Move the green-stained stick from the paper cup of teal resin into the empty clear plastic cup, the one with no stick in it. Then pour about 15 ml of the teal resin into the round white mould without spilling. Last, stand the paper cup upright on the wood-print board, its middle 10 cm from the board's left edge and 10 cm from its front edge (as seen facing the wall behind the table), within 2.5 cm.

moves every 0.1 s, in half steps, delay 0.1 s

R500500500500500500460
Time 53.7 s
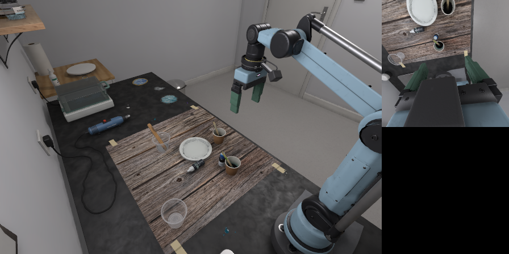C539 R541590382500600500581500559094

R497508500500498500460
R493522499500494500460
R486546497500488500500
R479570493500482500460
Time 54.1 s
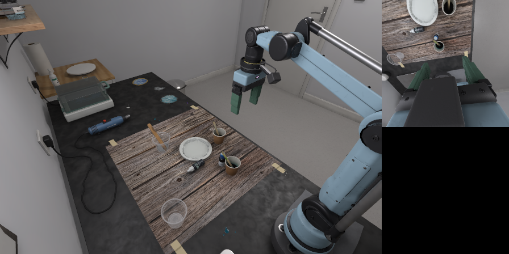C539 R541593382500600500579500561076

R472592492500476500462
R467606491500470500500
R466614492500468500500
R463616492500470500500
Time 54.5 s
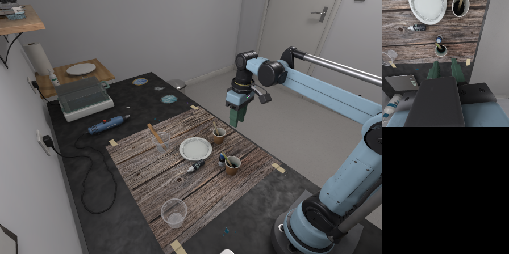C539 R535610381500600500568500573030

R464610491500474500500
R464600491500482500500
R470580494499490501500
R477558495499496501500
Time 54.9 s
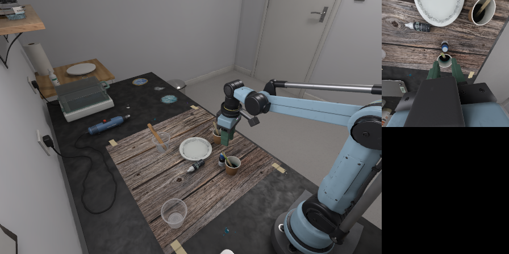C539 R529631379500600500556499583030

R486534497
hold
hold
hold
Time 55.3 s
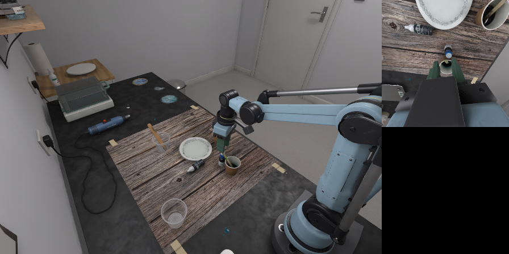C539 R526637379500600500556500583030

R501508499
R501520499
R501536499
R501542499500502500500
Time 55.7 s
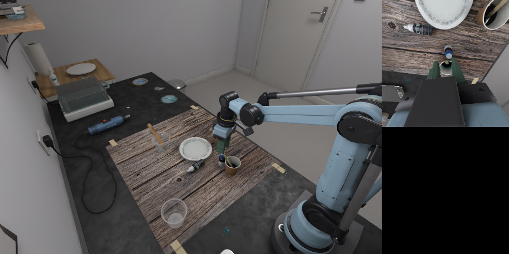C539 R526639379500600500556500583030

R503538497
R503528497
R503516500
hold
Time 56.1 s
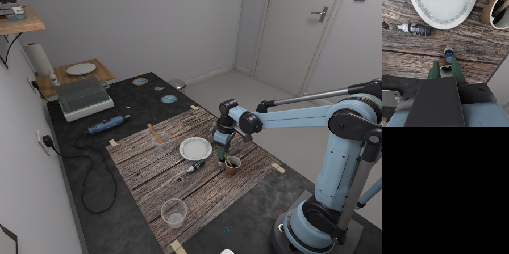C539 R527646378500600500556500583030

hold
R500500500500500500477
hold
hold
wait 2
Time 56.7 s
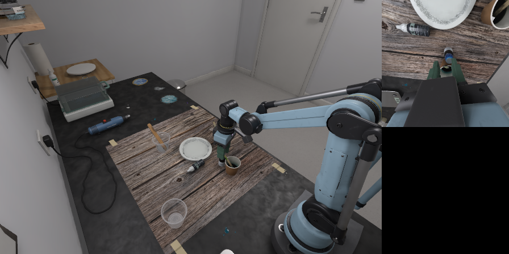C539 R527646378500600500556500583018

hold
hold
hold
R500500500500500500497
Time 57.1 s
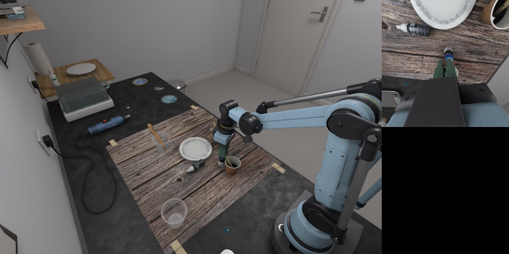C539 R527646378500600500556500583009

hold
hold
R500484500501500501500
R500466500504500504500
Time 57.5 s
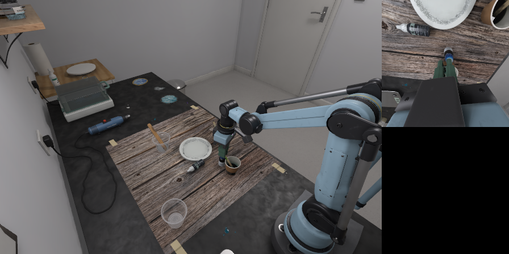C539 R527645378500600500556500583009

R500436500506500508500
R499414499509500511500
R488398489509500514500
R475400476509500514500
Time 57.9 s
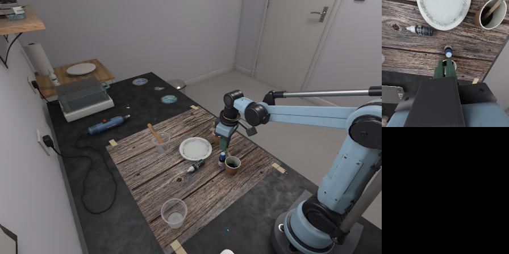C539 R527633378494600504556500583009

R448430453507500510500
R426468432
R409496418
R409504416
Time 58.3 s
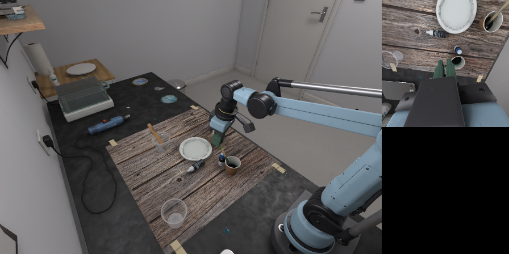C539 R517622369489599508556499583009

R408506414
R408506414499500501500
R408506414
R408506414
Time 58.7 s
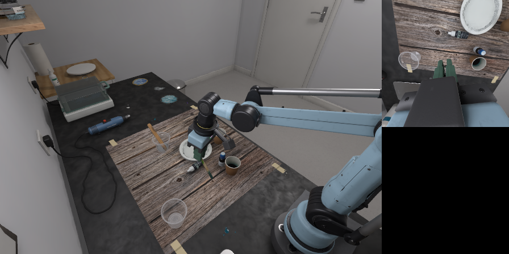C539 R500623353489599508557499582009

R406506413
R408506414
R413506420
R422506428
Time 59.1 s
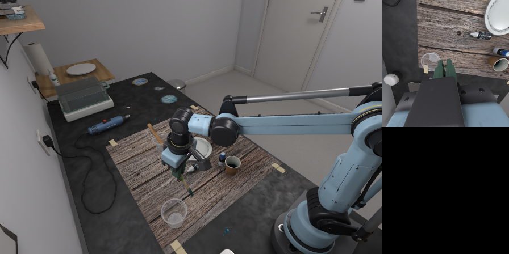C539 R483624337489599508557499582009

R439504445
R457502461
R478502479
hold
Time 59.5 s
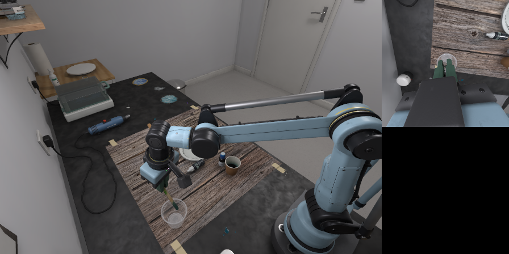C539 R472624327489599508557500582009

hold
hold
R501514501
R503532500
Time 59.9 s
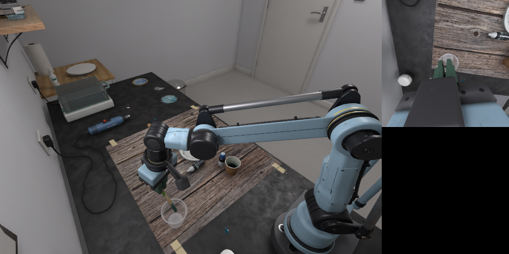C539 R472625327489599508557500582009

R506556500
R508572497
R508574497
R508564497
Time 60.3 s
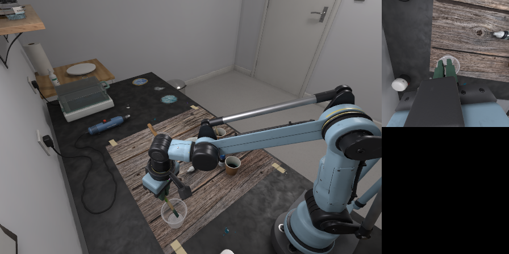C539 R473637327488599508557500582009

R504546498
R504532498
R501518499
hold
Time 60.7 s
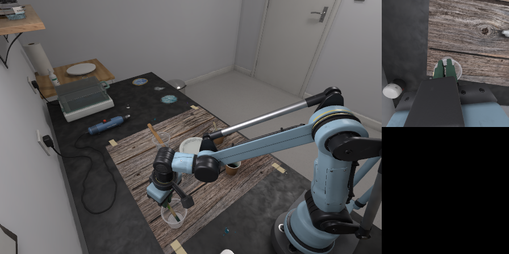C539 R474644326489599508557500582009

hold
hold
R500500500500500500517
hold
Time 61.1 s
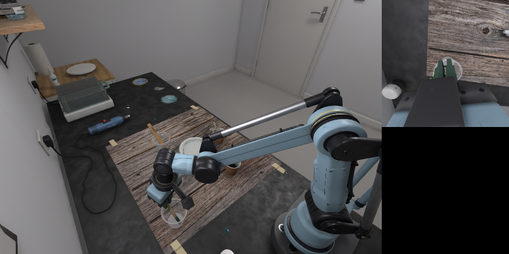C539 R474644326489599508557500582009

hold
hold
hold
hold
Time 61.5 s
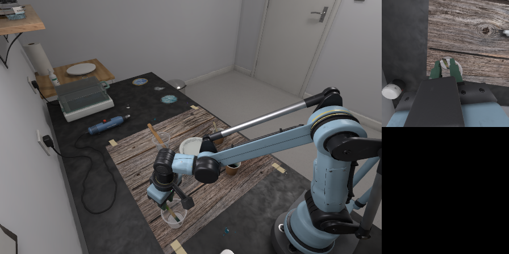C539 R474644326489599508557500582026

hold
hold
R500486500
R503470503
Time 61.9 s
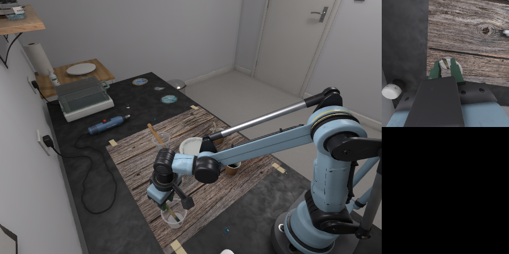C539 R474644326489599508557500582026

R514454511497502497500
R533450523494504494540
R559464540491508489540
R580486555488510486540
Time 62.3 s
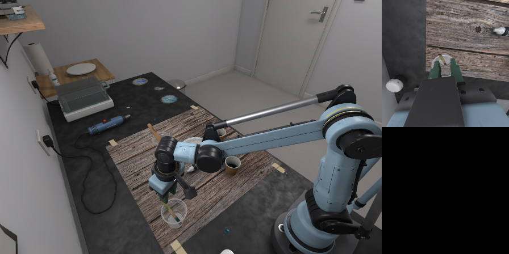C539 R478636329491599506558501582026

R593500564485510483540
R595504566485510483540
R598504566485510483540
R598504566487512482528
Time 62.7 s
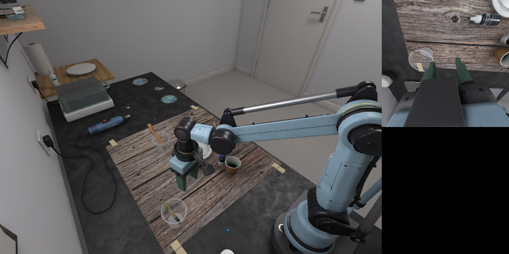C539 R494635341501600497563502577056

R598504566485512481500
R595504566485512481500
R595504566485510483500
R595504566485510483500
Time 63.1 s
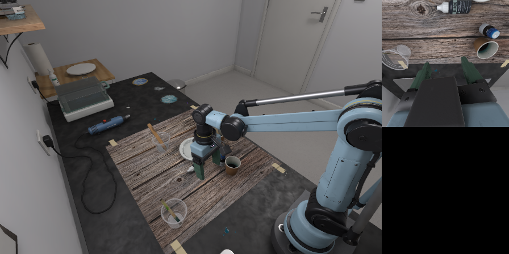C539 R512636353511598487569502572077

R595506566487510482500
R592510566487510482500
R579524556490508485500
R562538545493506490500
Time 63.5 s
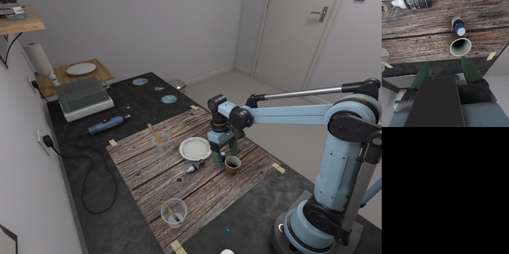C539 R530638365520595477574501568077

R540542530
R524536518
R511522508
hold
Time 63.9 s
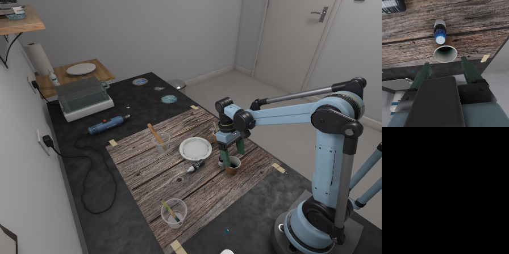C539 R537645370522594474575500566077

hold
hold
R499512501
R499526501500500500489
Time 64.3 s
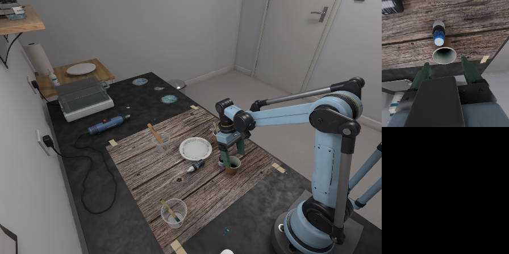C539 R537645371523594474575500566077

R500542500
R500550500
R500546500
R500536500
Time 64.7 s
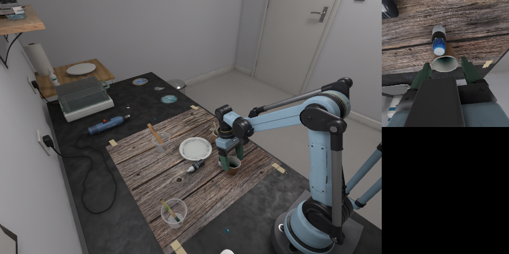C539 R537653371523594474575500566068

R500520500
hold
hold
hold
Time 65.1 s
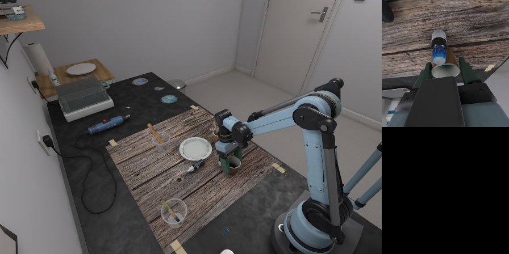C539 R537657371523594474575500566066

hold
hold
R500500500500500500497
hold
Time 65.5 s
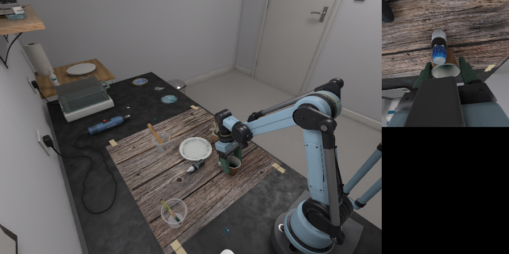C539 R537657371523594474575500566066

hold
hold
R500500500500500500497
hold
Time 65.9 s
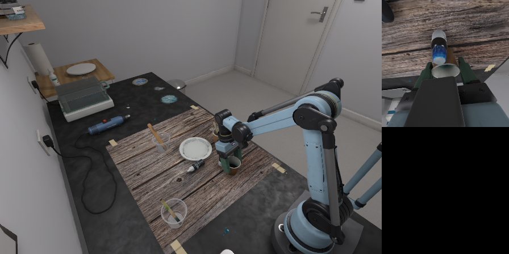C539 R537657371523594474575500566061

R500500500500500500497
hold
R500500500500500500497
hold
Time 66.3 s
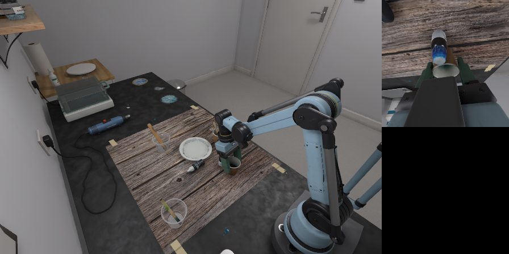C539 R537657371523594474575500566059

hold
R500500500500500500497
hold
hold
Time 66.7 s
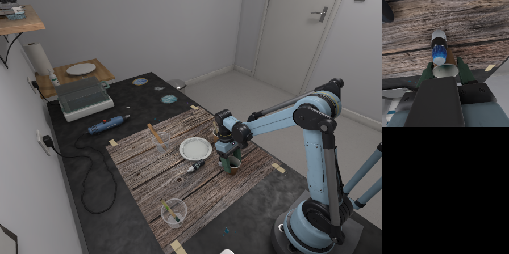C539 R537657371523594474575500566057

R500500500500500500497
hold
hold
R500486500
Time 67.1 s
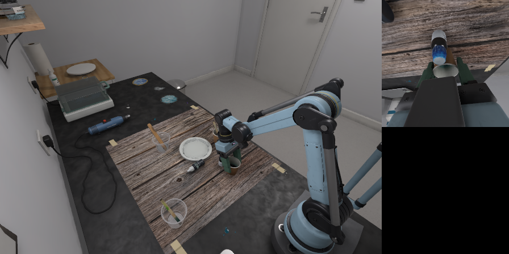C539 R537657371523594474575500566055

R500468500500500500497
R500440500
R499420501
R492404509501500501500
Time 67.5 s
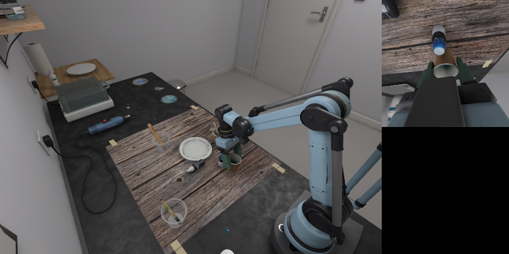C539 R537649371523594474575500566054

R478406520504500504500
R451432542510500510500
R428468564517500514500
R413494580520500517500
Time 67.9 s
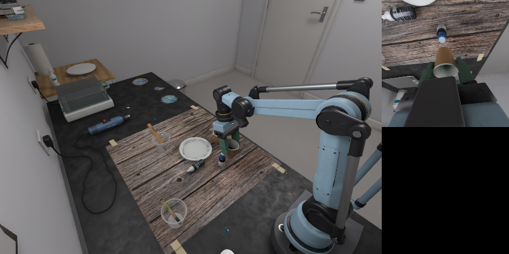C539 R532634376519596478575500566054

R410504583520500517500
R408512584522500521500
R410518583526500522500
R418528577529500525500
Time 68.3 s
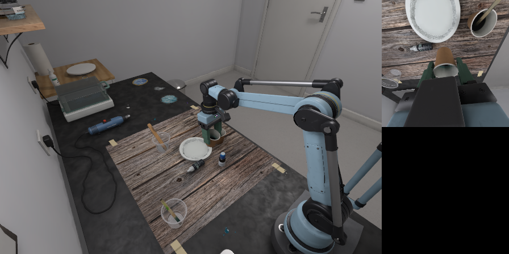C539 R515635391508599491575500566054

R426536568532500528500
R438544557532500528500
R446548548532500528500
R454548542530500526500
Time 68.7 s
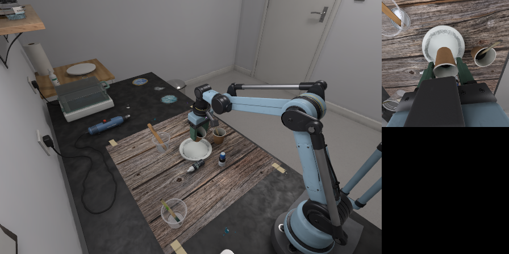C539 R502642403492599510575500566054

R461542538527500526500
R469532529522500521500
R479522519514500514500
R489512512509500505500
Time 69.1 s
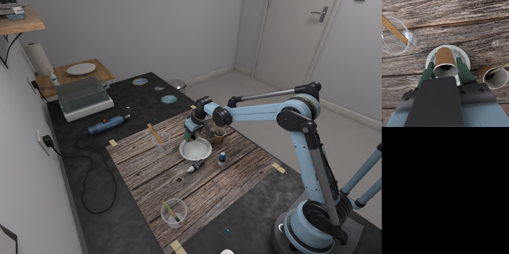C539 R495649409477594526575500566054

R496504504
hold
hold
R503500497506500506500
